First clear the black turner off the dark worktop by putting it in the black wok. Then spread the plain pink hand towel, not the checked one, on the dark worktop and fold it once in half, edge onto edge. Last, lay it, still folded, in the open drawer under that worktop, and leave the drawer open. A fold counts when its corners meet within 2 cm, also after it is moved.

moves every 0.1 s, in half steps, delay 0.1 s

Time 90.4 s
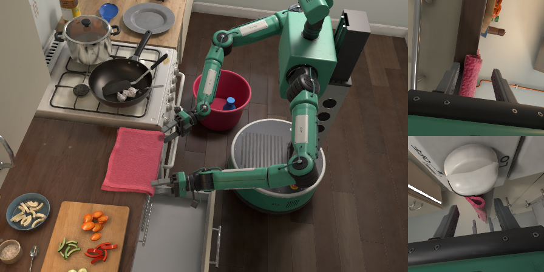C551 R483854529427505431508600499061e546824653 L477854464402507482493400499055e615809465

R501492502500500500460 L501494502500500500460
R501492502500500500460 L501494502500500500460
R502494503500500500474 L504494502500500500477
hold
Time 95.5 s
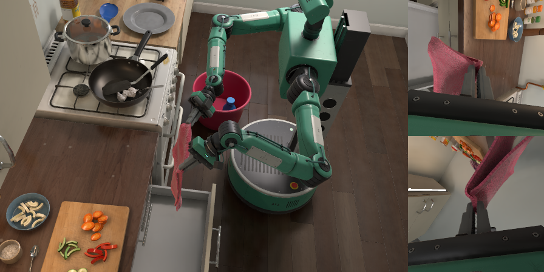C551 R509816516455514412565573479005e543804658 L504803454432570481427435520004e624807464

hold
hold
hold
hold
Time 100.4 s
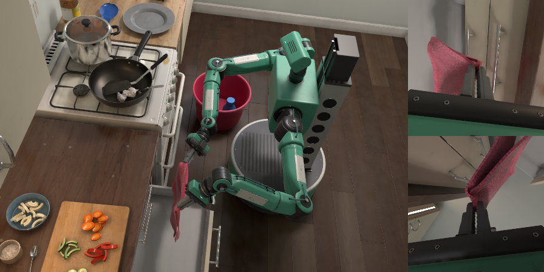C551 R509884516455514412565573479005e543872657 L504871454432570481427435520004e625873464

R502526503e500530497 L503526500e493540500
R502516503e500522497 L501516502e496526501
R503508500 L502508503e498512501
hold
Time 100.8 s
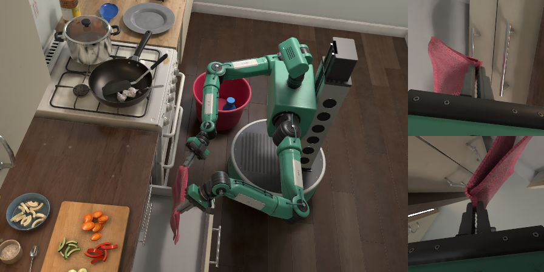C551 R509891516455514412565573479005e543879658 L504877454432570481427435520004e624881464

hold
hold
hold
hold
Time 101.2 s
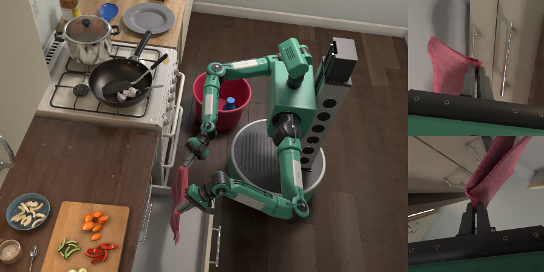C551 R510891516455514412565573479005e543879657 L504878454432570481427435520004e624882464

hold
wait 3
R475508510501502502500 L476508507499498508500
R450518516502502503500 L450518513498498514500
R437524518502502503500 L436524516497500517500
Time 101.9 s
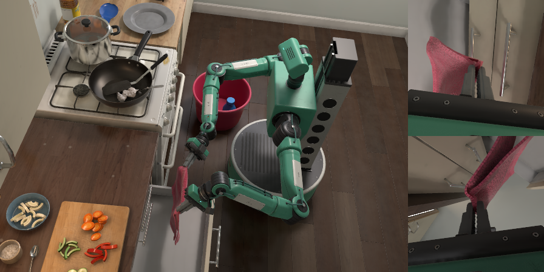C551 R509891516455514412565573479005e543879657 L504878454431570481428434520004e624882464

R438524517501504504500 L439520514498500518500
R444522515502504506500 L446520514498500518500
R452522515 L452520515497500517500
R462524512501502502500 L462522512498500511500
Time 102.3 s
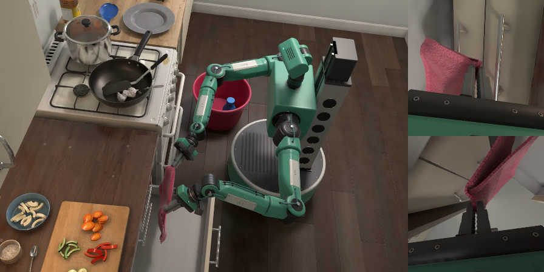C551 R494897520452514413561576478005e543882658 L489884457423560480437425521004e620881464

R471530511 L471528511499500508500
R479530508 L479530508
R483530507 L485530506501500504500
R489528505 L488530504
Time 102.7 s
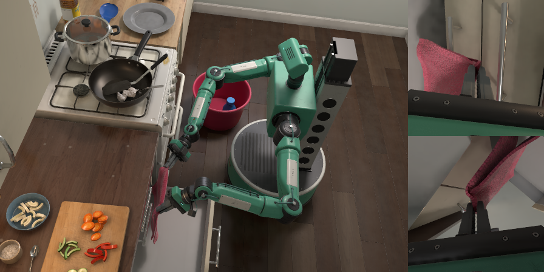C551 R487903522451514414560577479005e543886657 L482890459419555479441422522004e617881465

R498528501499500496500 L491534501500500503500
R515526497497498490500 L498540497
R531526492494496485500 L504548492500500497500
R539526490493496480500 L507550490501500494500
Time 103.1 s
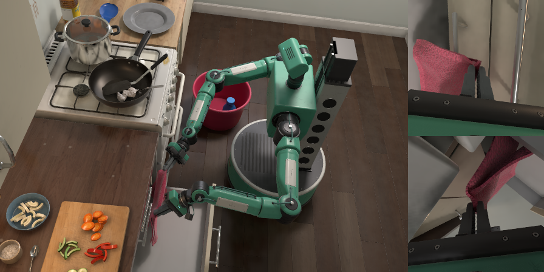C551 R487910522452515413563575478005e543891657 L480898459418554479442421521004e617881465

R539526490493496480500 L510548490501500494500
R544524489496494483500 L522544489502500489500
R545522490497494485500 L534540489503500480500
R545518490498492487500 L545534488504500475500
